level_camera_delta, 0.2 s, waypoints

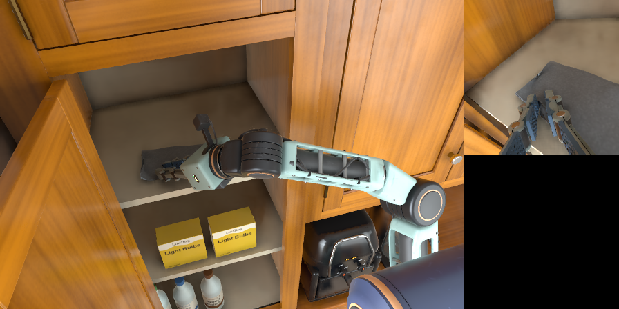R -180 498 555, -73 50 47, 55 1 84, 14. Camera 2070, -5 64 77, 100 7 0

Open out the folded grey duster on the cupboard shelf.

R501502503500500501493
